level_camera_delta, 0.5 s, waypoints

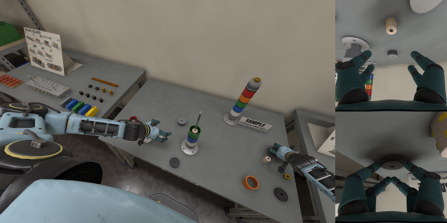R 624 683 278, 37 72 58, -85 0 53, 50, tips 18 -30 131, 19 36 131, -19 6 131, -19 -6 131. L -32 604 356, 52 73 44, -65 0 76, 81, tips 18 48 131, 19 -48 131, -19 -48 131, -19 48 131. Base. Camera 709, 0 78 63, 100 0 0

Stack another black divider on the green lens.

R490471493501498500485t500504500i500493500m500495498r500505498 L500500500500500500499t500500500i500500500m500500499r500500499 B500500500
